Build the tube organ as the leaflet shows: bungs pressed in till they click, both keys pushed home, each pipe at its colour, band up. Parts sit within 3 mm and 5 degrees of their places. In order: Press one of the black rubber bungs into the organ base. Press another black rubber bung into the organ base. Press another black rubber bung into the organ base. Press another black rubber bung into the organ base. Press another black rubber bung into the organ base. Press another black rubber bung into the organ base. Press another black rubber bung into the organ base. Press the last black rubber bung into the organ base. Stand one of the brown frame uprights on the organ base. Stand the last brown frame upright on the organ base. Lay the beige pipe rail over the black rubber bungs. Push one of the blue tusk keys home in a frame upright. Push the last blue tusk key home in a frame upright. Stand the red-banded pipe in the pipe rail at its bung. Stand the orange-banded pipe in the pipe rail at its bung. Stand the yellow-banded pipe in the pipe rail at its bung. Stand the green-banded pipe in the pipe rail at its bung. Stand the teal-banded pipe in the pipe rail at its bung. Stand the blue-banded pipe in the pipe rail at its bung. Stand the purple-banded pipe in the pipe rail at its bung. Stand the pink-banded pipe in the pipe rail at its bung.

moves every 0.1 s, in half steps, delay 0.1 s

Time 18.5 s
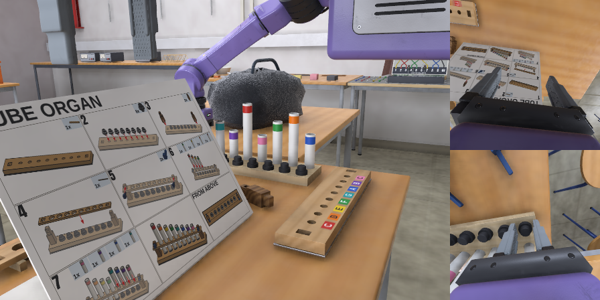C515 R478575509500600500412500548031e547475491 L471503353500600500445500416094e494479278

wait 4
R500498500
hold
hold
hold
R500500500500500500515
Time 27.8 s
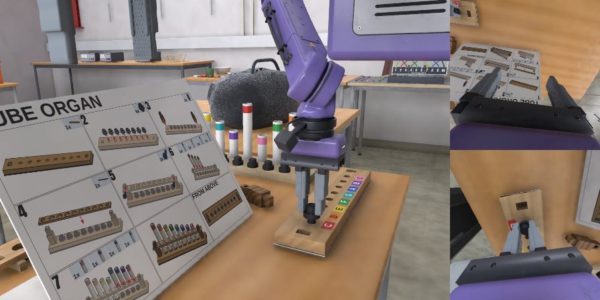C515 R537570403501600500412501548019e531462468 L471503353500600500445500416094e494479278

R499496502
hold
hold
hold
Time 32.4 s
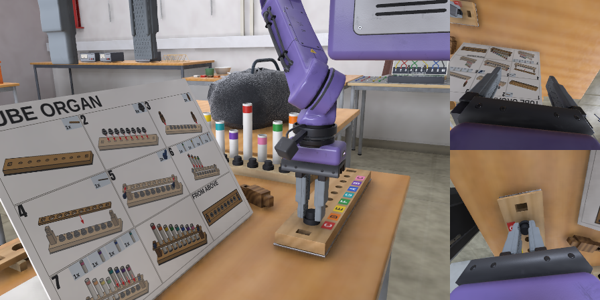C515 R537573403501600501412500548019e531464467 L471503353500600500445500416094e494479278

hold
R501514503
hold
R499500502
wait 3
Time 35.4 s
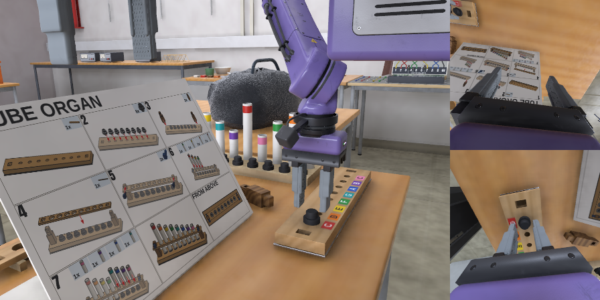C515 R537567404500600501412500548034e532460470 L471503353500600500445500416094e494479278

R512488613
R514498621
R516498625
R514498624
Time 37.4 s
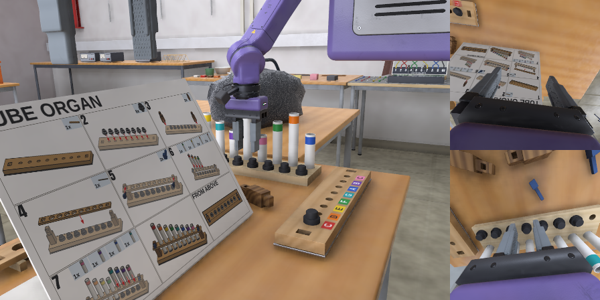C515 R511564483501600501413500548034e563445502 L471503353500600500445500416094e494479278

R404496582
R409498583
R420506574
R436516561
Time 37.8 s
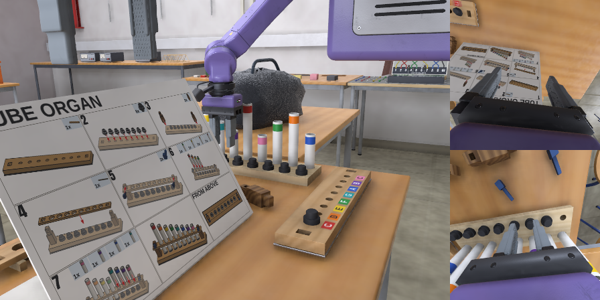C515 R496564495501600501413501548034e558453501 L471503353500600500445500416094e494479278

R458526539
R480532522
R493526510
hold
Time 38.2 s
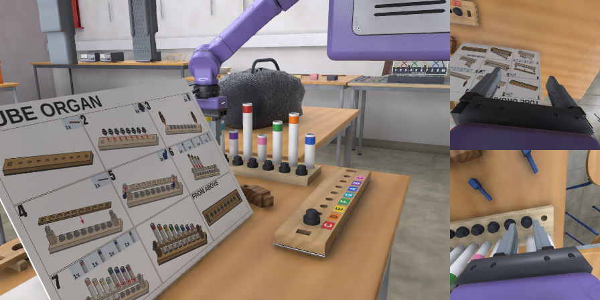C515 R488567503501600500412501548034e554460498 L471503353500600500445500416094e494479278

hold
hold
hold
R500506500
R499512502
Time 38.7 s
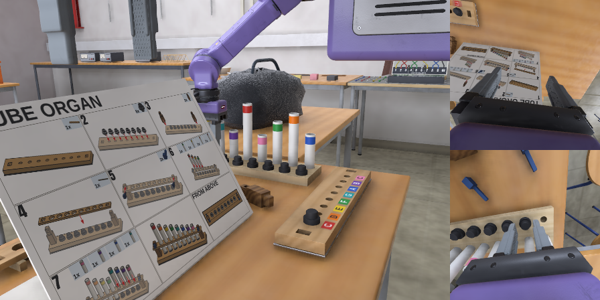C515 R488569503500600501412500548034e554462498 L471503353500600500445500416094e494479278

R499520502
R500526500
R498526499500498500500
R498522499
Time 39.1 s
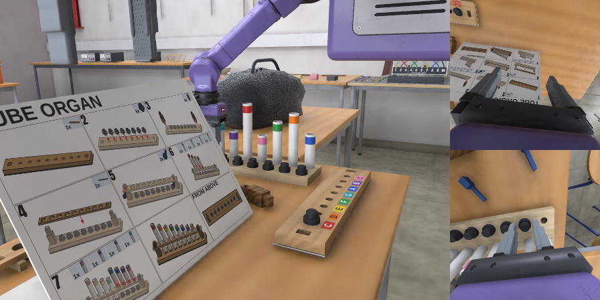C515 R488571504501600501413500548034e553464498 L471503353500600500445500416094e494479278

R498514499
hold
hold
hold
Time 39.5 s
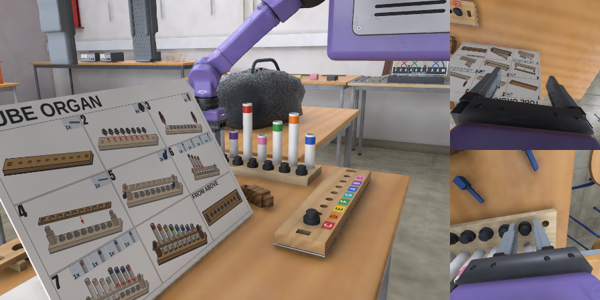C515 R488574503501600501412500548034e552466497 L471503353500600500445500416094e494479278

R499500502500500500466
hold
hold
hold
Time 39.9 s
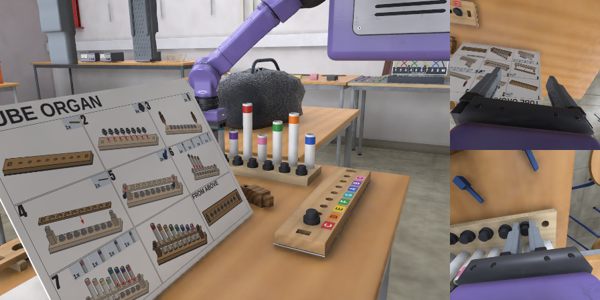C515 R488574503501600501412500548019e552466497 L471503353500600500445500416094e494479278

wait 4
R500486500
R500472500
R499450497e507456505
R503434492500502500500
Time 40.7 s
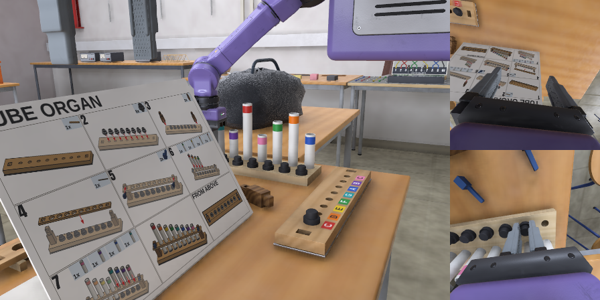C515 R488573504501600501412500548019e553465497 L471503353500600500445500416094e494479278

R521432476
R546440459
R569460438
R584480427
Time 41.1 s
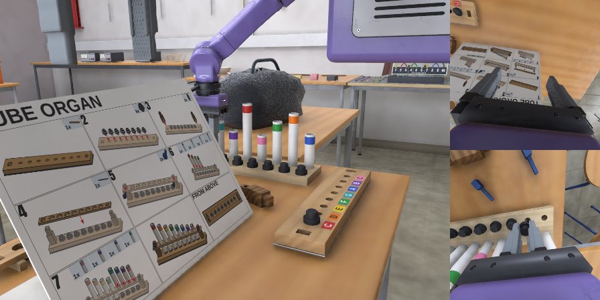C515 R489563501500600501413499548019e555456499 L471503353500600500445500416094e493479278

R592490420
R595496419
R595496419e528450502
R596498421
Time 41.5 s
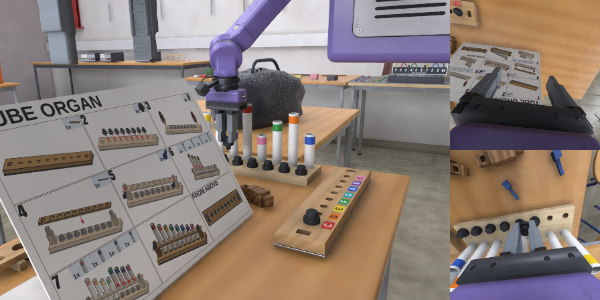C515 R502561490500600501413499549019e562447501 L471503353500600500445500416094e493479278

R596500421
R596500421
R595500419
R593500418
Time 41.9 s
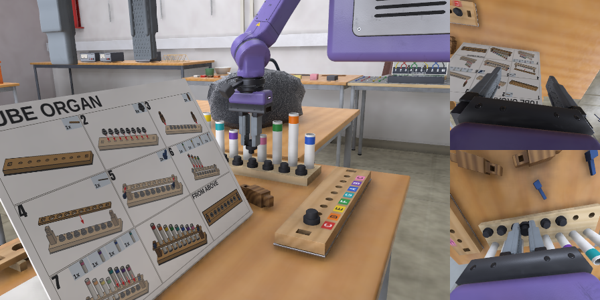C515 R519560477500600501413499549019e565439501 L471503353500600500445500416094e494479278

R586500414
R579502406
R569502400
R559504393
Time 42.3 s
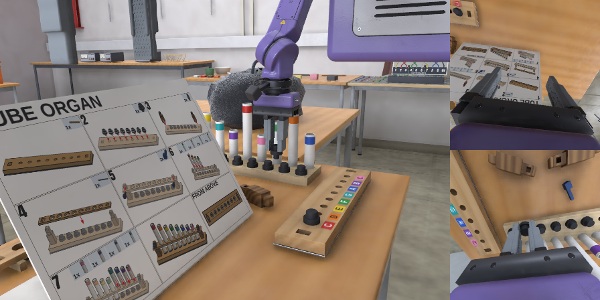C515 R530560465500600501413500549019e565437500 L471503353500600500445500416094e494479278

R548504388
R540504386
R530502382
R521500381
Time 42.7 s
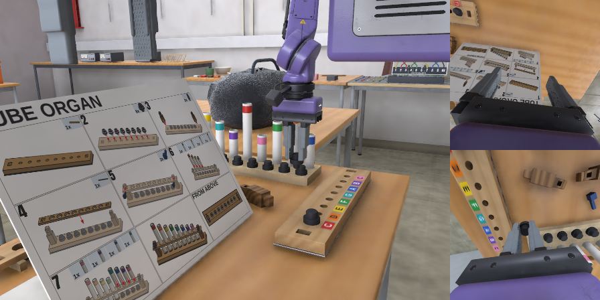C515 R539561449501600501413500548019e558439496 L471503353500600500445500416094e494479278

R510500380
R500502381
R495502380
R493504383
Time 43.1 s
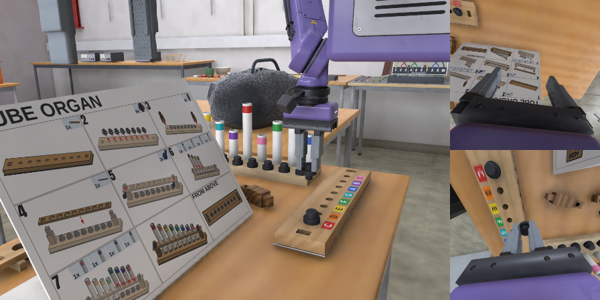C515 R541561431501600501413500549019e547445488 L471503353500600500445500416094e494479278

R495512395
R497524413
R499534441
R501538467
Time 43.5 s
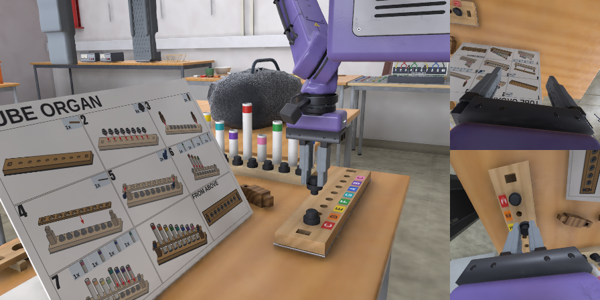C515 R540563415501600501413500548019e537452477 L471503353500600500445500416094e494479278

R500528486
hold
R500506500
hold
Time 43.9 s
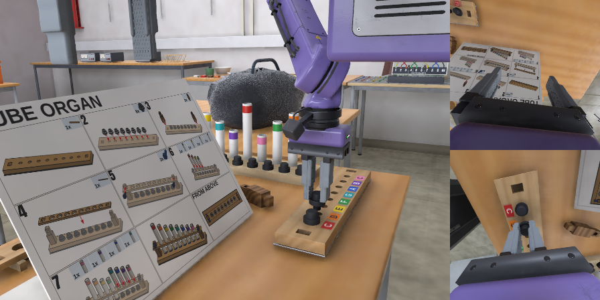C515 R540568410501600501413500549019e534458474 L471503353500600500445500416094e494479278

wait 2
R502502501
R504502501
R504504501
R504506501
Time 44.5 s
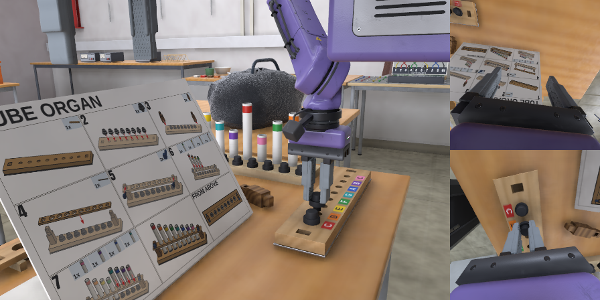C515 R541568410501600501413500549019e534458474 L471503353500600500445500416094e494479278

R503508502
R503510502
R502510501
R503508499
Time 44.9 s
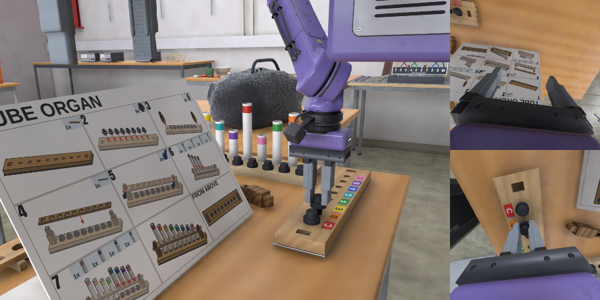C515 R541569411501600501413500548019e534459473 L471503353500600500445500416094e494479278

R501506498
hold
hold
R503502499
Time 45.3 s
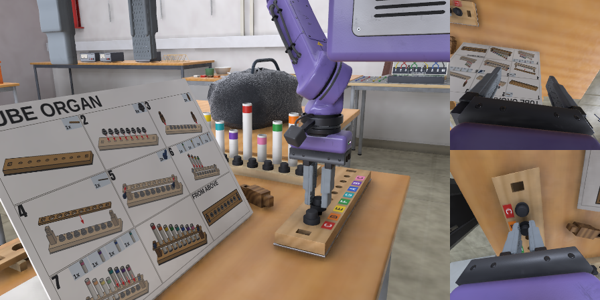C515 R541570411500600501413500549019e534459473 L471503353500600500445500416094e494479278

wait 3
R503504499
hold
hold
R503504499
hold
R503504499
R503504499
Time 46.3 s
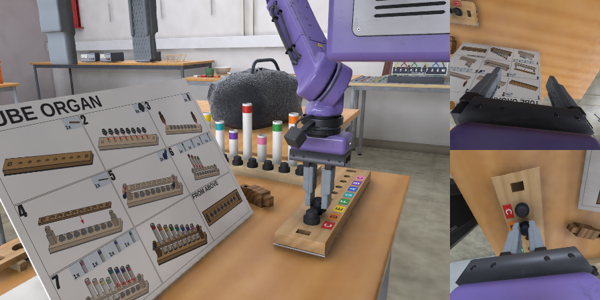C515 R541571411500600501413500548019e534460473 L471503353500600500445500416094e494479278

hold
R503504499
R503504499
hold
R503504499
R503504499
hold
R503506499
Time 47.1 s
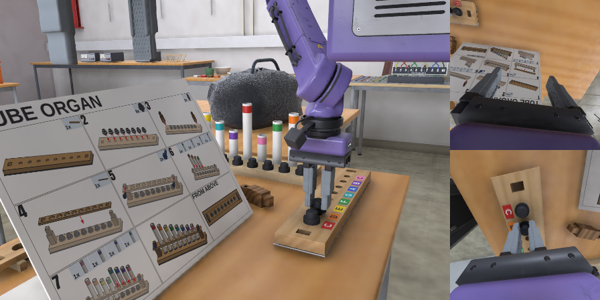C515 R541571411500600501413500548019e533460473 L471503353500600500445500416094e494479278

hold
R504504498
R503504499
R500504500
hold
R500506500
hold
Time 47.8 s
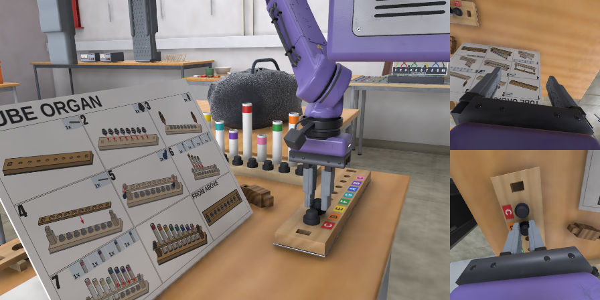C515 R541571411500600501413500548019e533460473 L471503353500600500445500416094e494479278

hold
R499506502
hold
R501508503
R501510503501500498500
hold
R502510501
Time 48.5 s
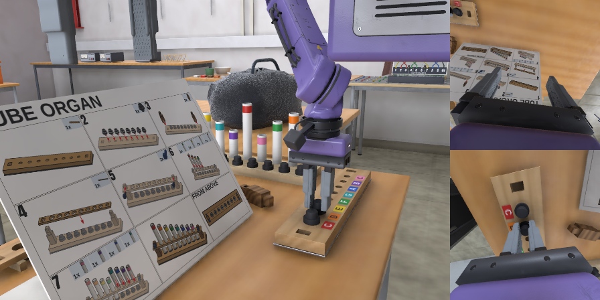C515 R541572411501600501412500548019e534461473 L471503353500600500445500416094e494479278

R502512501499500497500
hold
R502512501
hold
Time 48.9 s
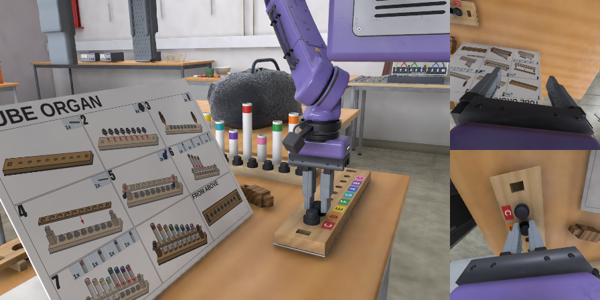C515 R541573411502600501412501548019e533461473 L471503353500600500445500416094e494479278

R502512501
hold
R502514501
R501516503
hold
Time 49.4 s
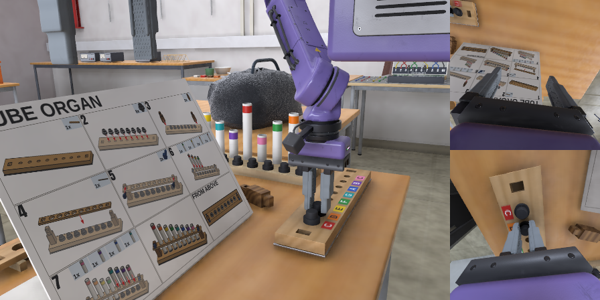C515 R541573411502600501412501548019e533461473 L471503353500600500445500416094e494479278

hold
hold
R501514503499500497500
R499500502500500500500
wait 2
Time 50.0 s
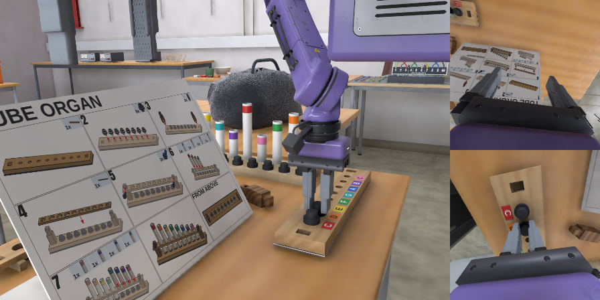C515 R541573411502600501412501548019e533461473 L471503353500600500445500416094e494479278

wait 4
R500498500
hold
R500496500
R500500500
hold
hold
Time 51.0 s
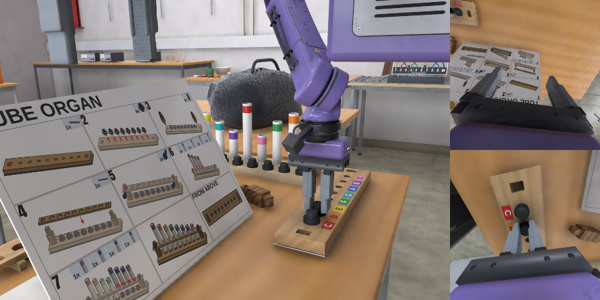C515 R541573411502600501412501548019e533461473 L471503353500600500445500416094e494479278

hold
hold
hold
R500500500500500500515
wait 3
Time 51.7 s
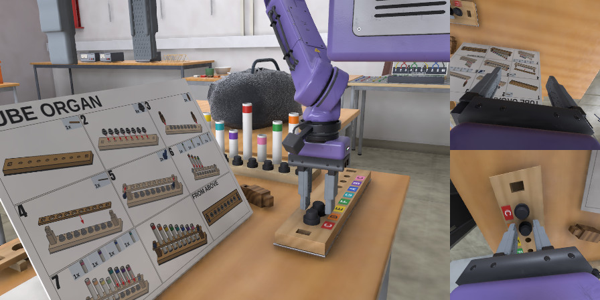C515 R541573411502600501412501548034e533461473 L471503353500600500445500416094e494479278

R500494500
R498482499
R497468505499500502500
R499452516
R500450542
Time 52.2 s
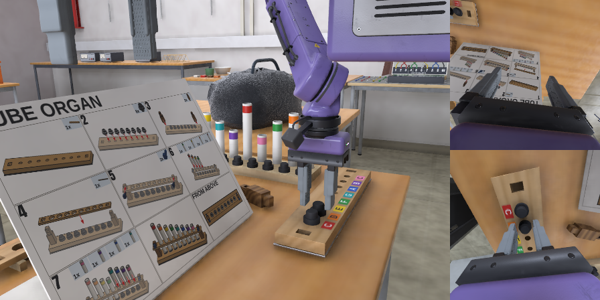C515 R541570411502600501412501548034e534460473 L471503353500600500445500416094e494479278

R504458576499500502500
R506474604
R507486619
R505494623
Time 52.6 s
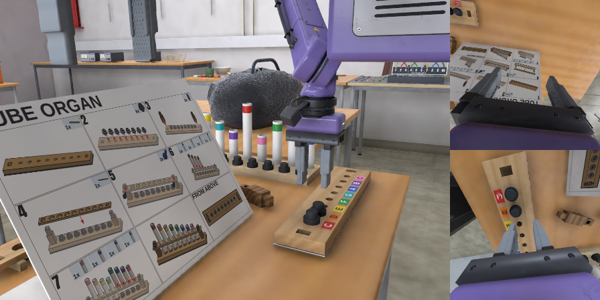C515 R541564422501600500412500548034e539452481 L471503353500600500445500416094e494479278

R501498622
R495500620
R487500620
R480500620
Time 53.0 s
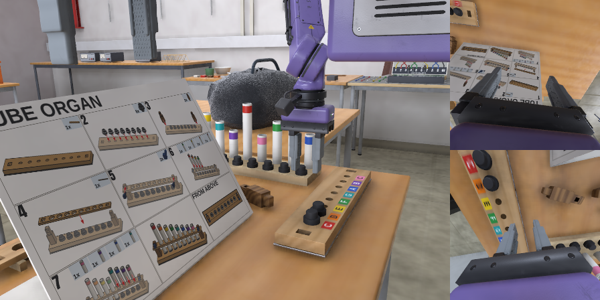C515 R541564440501600500412501548034e551445493 L471503353500600500445500416094e494479278

R470500618
R458500617
R444498612
R433498607
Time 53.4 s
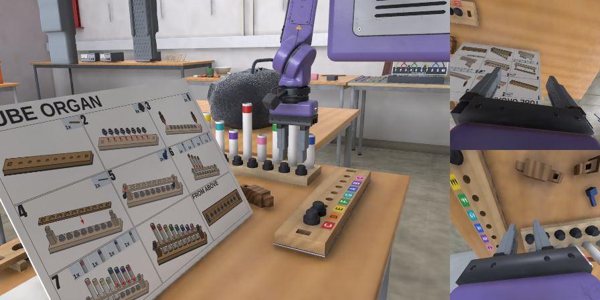C515 R536564458501600500412501548034e561440498 L471503353500600500445500416094e494479278

R423502597
R413504591502500501500
R408504584
R407502582
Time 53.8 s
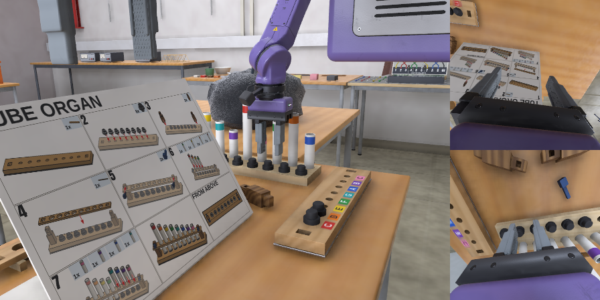C515 R524564473501600500412501548034e564439500 L471503353500600500445500416094e494479278

R408502580
R409502583
R409502583
R412504578
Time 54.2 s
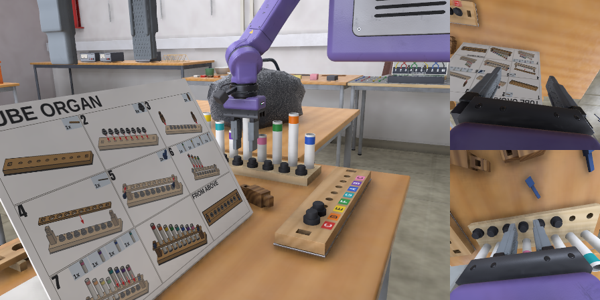C515 R510564486501600501412501548034e563444501 L471503353500600500445500416094e494479278

R422508568
R439516553
R463526535
R484530520
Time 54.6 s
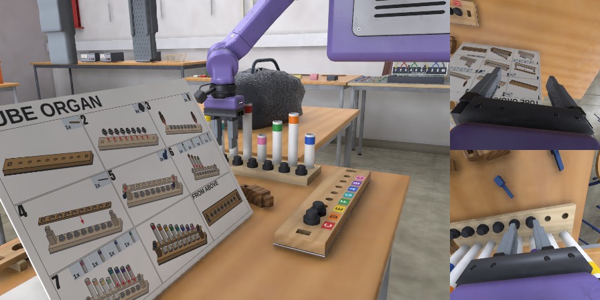C515 R498566496501600500412501548034e559452501 L471503353500600500445500416094e494479278

R496522509
hold
hold
hold
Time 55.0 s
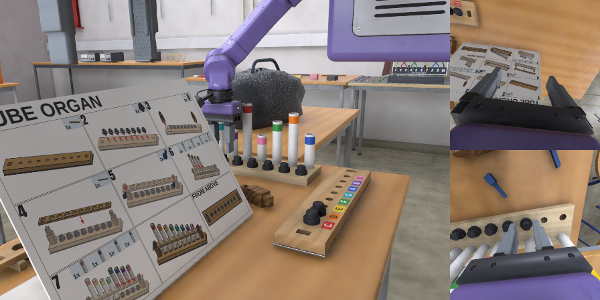C515 R497569498501600501412500548034e558456501 L471503353500600500445500416094e494479278

hold
R500504500
R499510502
R499518502
R499522502
R499524502
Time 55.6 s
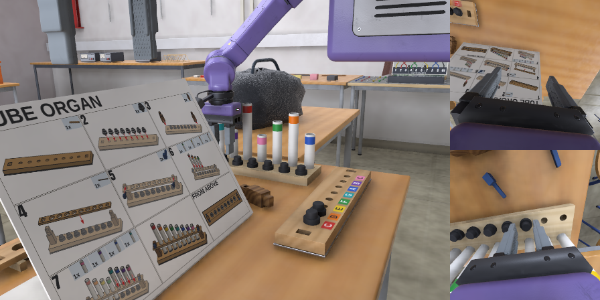C515 R497570498501600501412500548034e557456501 L471503353500600500445500416094e494479278

R499520502
R499514502
hold
hold
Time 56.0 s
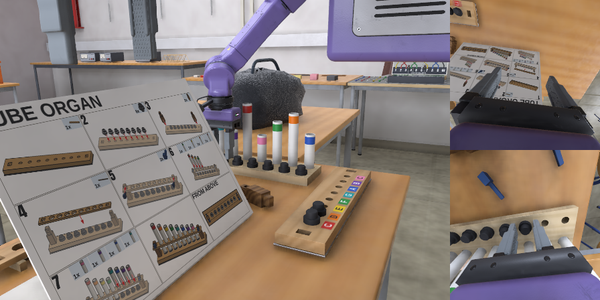C515 R497574498501600501412500548034e556459500 L471503353500600500445500416094e494479278

hold
R500500500500500500466
hold
hold
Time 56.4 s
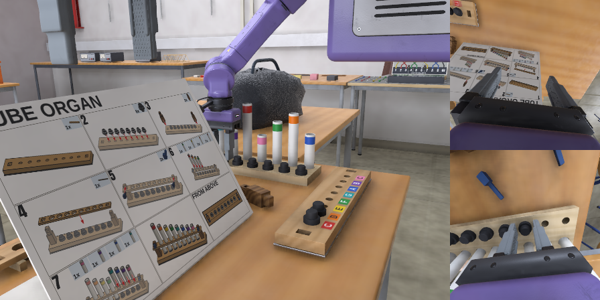C515 R497574498501600501412500548032e556459500 L471503353500600500445500416094e494479278

hold
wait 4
R501486503e501484498
R501470503
R500448500
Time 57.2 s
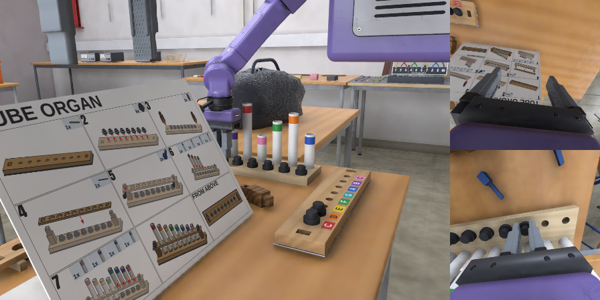C515 R497573498501600501412500548019e556459500 L471503353500600500445500416094e494479278

R505434493
R524434475
R548442455
R570462437
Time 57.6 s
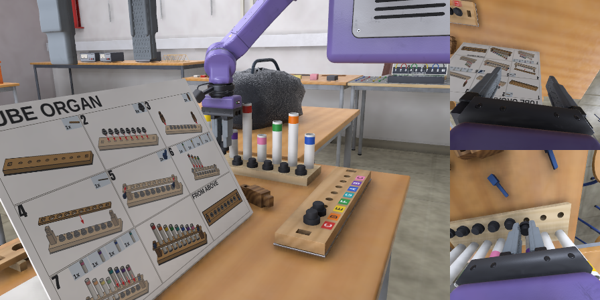C515 R499563496500600501412500548019e560450501 L471503353500600500445500416094e493479278

R582480428
R587494419e523452499
R590500416
R592502416
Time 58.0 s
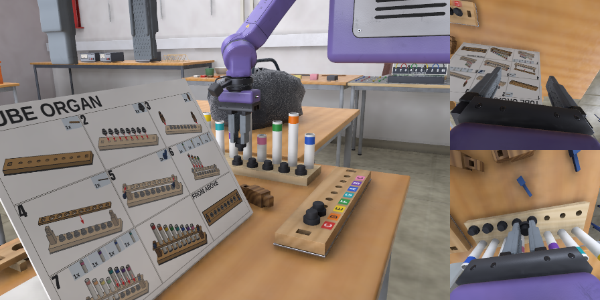C515 R510561486500600501412499548019e564443502 L471503353500600500445500416094e493479278

R594504417
R594502417
R593502414
R589502410
